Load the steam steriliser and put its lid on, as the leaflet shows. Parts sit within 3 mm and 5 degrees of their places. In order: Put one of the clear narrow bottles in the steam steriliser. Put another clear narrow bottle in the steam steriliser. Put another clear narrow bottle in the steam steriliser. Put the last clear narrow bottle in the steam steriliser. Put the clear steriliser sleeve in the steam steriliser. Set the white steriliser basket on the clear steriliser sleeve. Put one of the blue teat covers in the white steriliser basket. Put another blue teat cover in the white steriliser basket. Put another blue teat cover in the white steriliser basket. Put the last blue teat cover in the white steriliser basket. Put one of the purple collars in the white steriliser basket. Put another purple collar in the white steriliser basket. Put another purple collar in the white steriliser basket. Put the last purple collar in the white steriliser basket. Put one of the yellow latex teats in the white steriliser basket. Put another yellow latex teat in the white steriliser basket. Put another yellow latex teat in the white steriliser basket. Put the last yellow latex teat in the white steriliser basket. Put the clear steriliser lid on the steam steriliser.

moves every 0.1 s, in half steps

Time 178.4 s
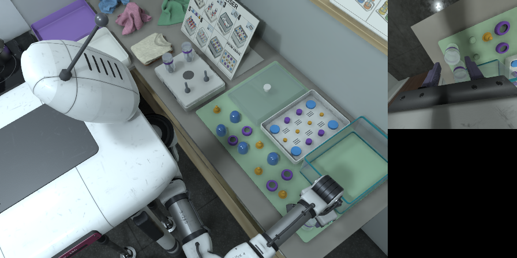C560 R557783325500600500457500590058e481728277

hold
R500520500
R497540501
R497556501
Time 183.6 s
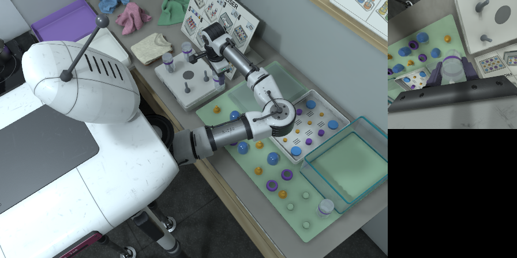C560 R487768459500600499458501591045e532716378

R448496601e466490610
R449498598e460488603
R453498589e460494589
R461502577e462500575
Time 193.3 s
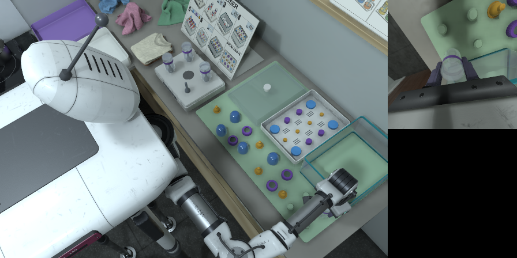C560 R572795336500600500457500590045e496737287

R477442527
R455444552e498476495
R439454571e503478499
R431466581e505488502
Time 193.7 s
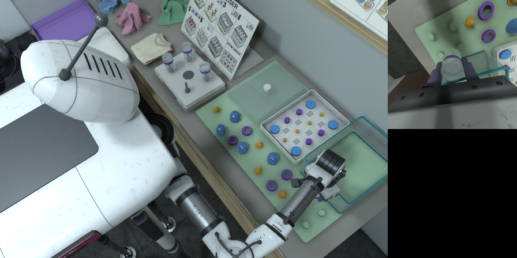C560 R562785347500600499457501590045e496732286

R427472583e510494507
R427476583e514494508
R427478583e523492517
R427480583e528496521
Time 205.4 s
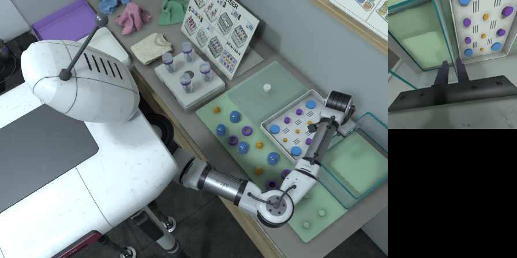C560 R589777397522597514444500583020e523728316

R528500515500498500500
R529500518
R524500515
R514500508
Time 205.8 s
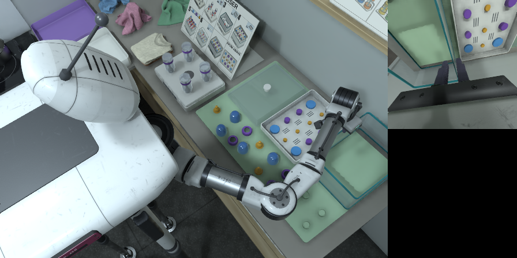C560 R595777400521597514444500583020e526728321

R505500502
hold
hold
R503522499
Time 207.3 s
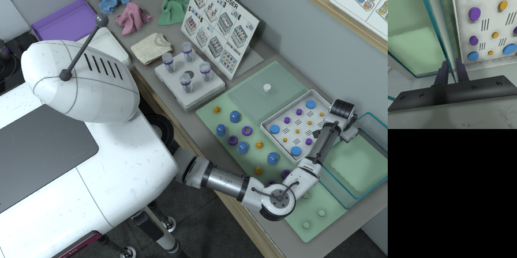C560 R596794401521597514444500583020e526736323

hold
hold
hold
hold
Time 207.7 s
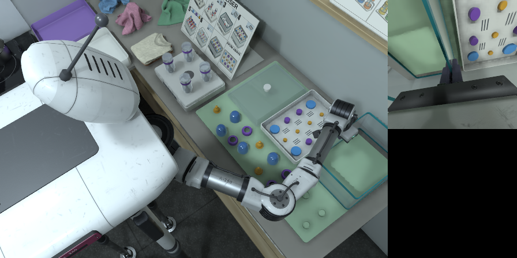C560 R596794401521597514444500583003e526736323

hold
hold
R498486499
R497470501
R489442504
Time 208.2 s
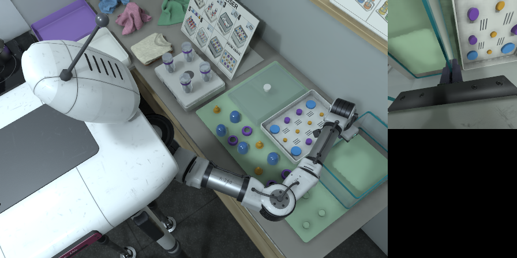C560 R596791401521597515444500583003e526735322

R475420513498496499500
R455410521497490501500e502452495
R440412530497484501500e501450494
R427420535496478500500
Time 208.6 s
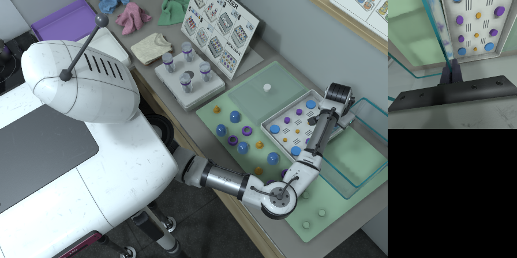C560 R587773405520597515439500579003e526726321

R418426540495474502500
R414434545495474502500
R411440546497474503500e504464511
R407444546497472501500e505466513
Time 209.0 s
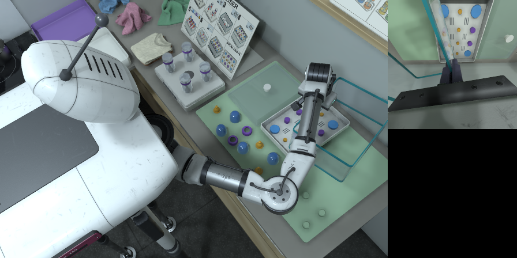C560 R569759414515598516425501566003e527719322

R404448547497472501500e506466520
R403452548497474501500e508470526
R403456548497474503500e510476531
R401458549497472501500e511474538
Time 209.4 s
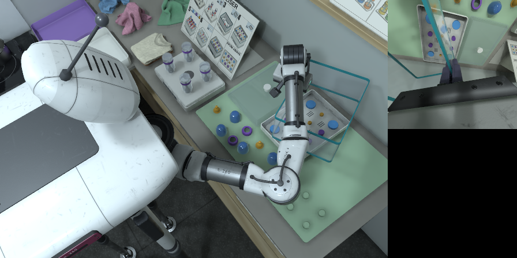C560 R549748423511598517414501550003e528713327

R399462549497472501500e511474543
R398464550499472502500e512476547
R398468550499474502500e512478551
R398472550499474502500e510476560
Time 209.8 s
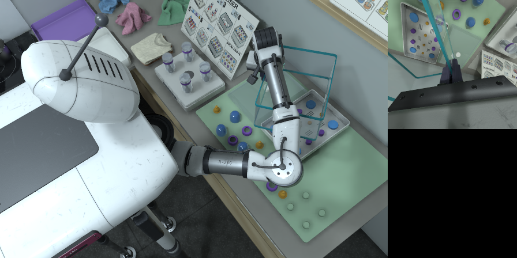C560 R527741434506598517405500532003e531708337

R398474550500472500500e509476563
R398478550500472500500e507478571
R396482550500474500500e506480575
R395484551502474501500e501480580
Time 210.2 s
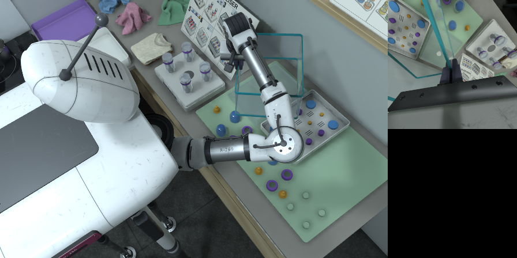C560 R505736445502598518401500512003e532703352

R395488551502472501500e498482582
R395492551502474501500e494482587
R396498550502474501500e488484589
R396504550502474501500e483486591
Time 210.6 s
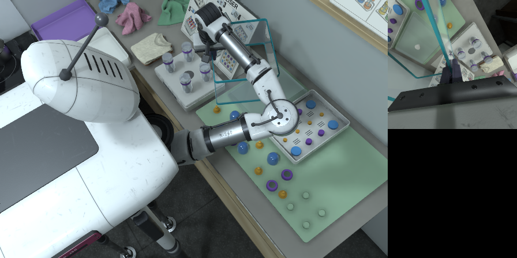C560 R483735456497598519400498493003e531700371

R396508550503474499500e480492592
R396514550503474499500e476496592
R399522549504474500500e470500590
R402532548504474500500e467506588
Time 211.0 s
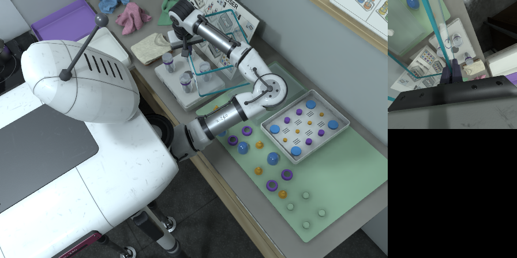C560 R461738466493598520404498473003e526699391

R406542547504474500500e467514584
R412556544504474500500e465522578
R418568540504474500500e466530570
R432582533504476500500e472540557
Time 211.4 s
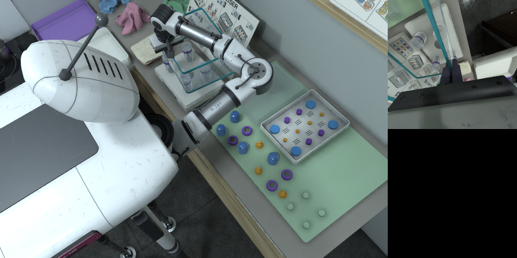C560 R441750476488597520411499455003e518704408

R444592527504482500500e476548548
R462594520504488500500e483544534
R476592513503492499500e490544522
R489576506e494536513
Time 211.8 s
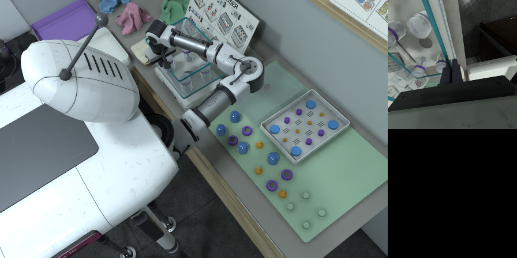C560 R432770480485597521416499445003e514714416

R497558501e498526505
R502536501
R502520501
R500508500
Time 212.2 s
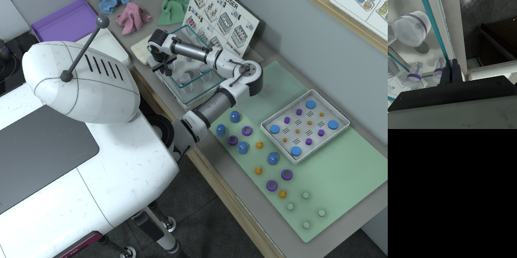C560 R431779481485597521417499445003e514718417

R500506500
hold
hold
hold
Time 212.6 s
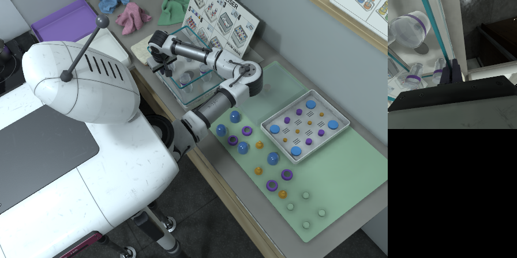C560 R431780481485597521416499445003e514719417

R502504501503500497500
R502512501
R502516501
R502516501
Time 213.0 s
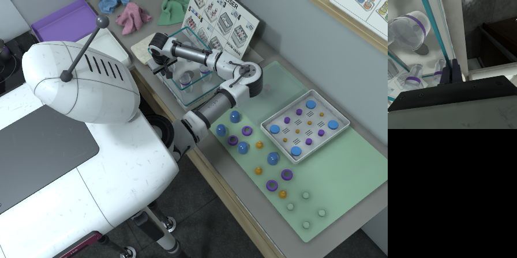C560 R432783481486597522416500445003e514720417

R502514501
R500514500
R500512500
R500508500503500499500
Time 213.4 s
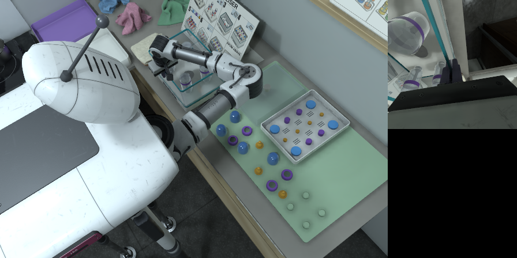C560 R431786481486597522416500445003e514722417

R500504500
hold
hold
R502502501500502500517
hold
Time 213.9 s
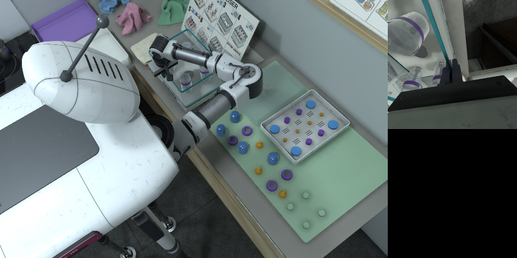C560 R431786481486597522416500445003e514722417

R502502501502500501500
R500500500
hold
hold
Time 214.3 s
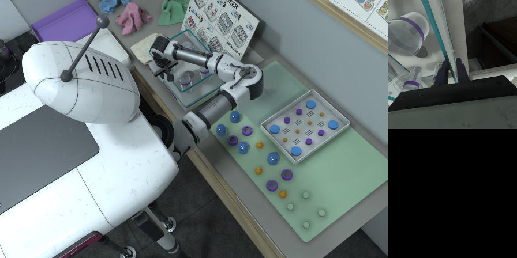C560 R432786481486596522416500445020e514723417

hold
hold
R500478500
R503452499e502466496
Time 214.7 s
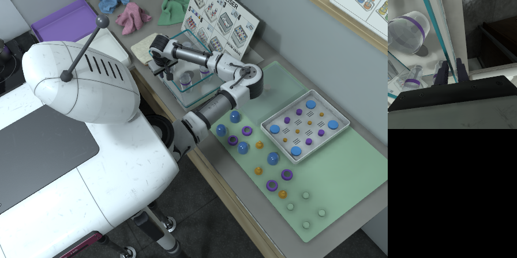C560 R432783481486596523416500445020e514722417

R511430494
R526424486498498499500
R558450469499494497500
R588482456500486496500e552492420
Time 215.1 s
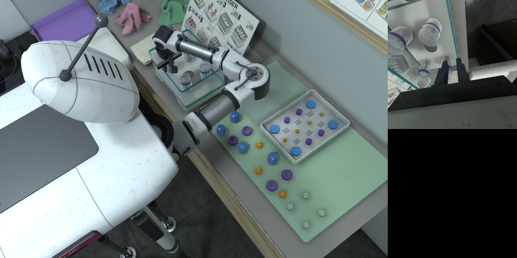C560 R440771476486597522418502443020e518714410

R602500450499478493500e556498405
R604504446500472491500e549502401
R602506445498468490500e544502399
R604506446498466490500
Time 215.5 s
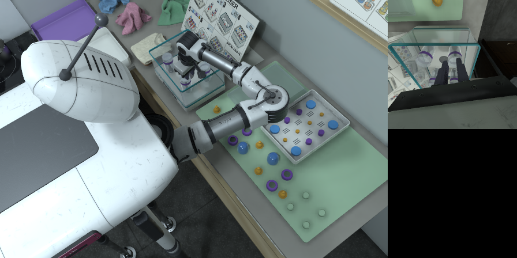C560 R462771465488597519433506426020e529715389

R605508447499466488500
R604508446499466488500
R603508448498466490500e514504405
R603508448498466490500e507504411
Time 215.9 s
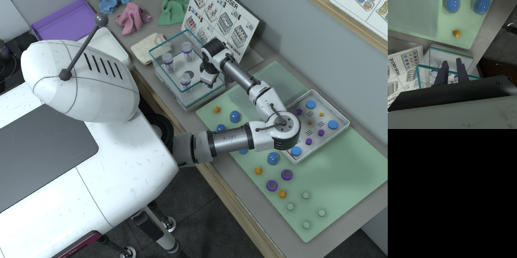C560 R485773453490598516454509412020e534717368

R604510446496466489500e503506416
R602512445495466491500e499504420
R604510446497466492500e494504425
R604510446497466492500e493504424
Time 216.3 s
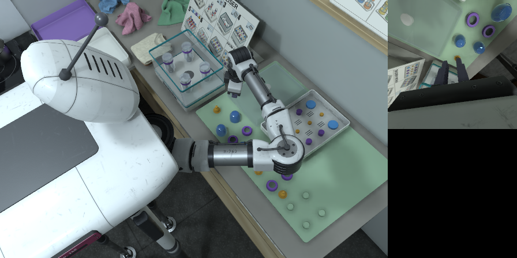C560 R507775442492599511478509403020e534718350

R604512446497464492500e490506434
R603514448497464492500e489504442
R603514448497466492500e488502449
R603514448497466492500e489502457
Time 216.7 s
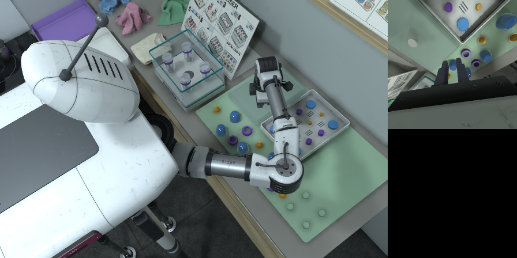C560 R529778430495600508504508400020e532719337

R603514448496466494500
R602514445496464494500
R602516445494464493500e492504474
R601518447494466493500e495502482
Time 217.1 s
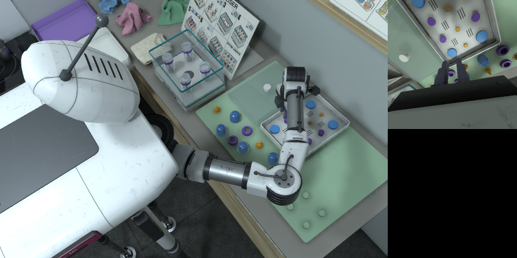C560 R550781419497600504530505405020e530721330

R601520447496466494500e496502489
R601524447495466496500e496506489
R600526449495470496500e502510501
R597528452495474496500e505510504
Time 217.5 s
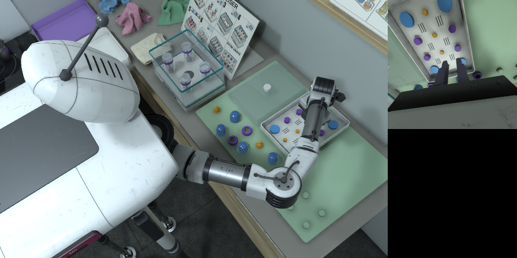C560 R572787408499600501551501414020e529722328

R585534457497482497500e504514511
R570538466e501518507
R543538478
R520534489
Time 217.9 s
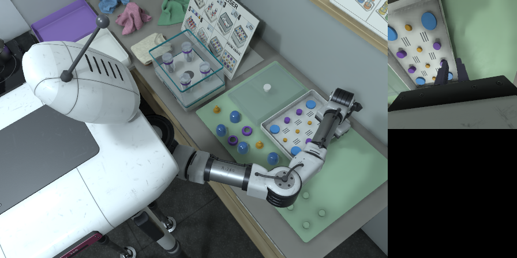C560 R584795401499600500556500417020e530726330

R507522499501498498500
R502510501
hold
hold
